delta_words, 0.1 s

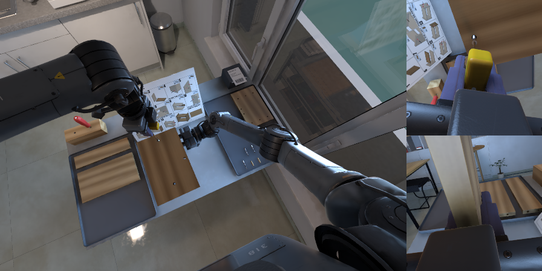R -158 753 211, -91 -2 -41, -41 0 91, 20. L -176 524 206, 0 100 -3, -5 -3 -100, 26. Base. Camera 960, 0 94 33, 100 0 0

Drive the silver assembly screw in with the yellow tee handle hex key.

R left 1 down 1 away 1 tipright 1 close 20 L left 1 down 2 close 25 B500500500
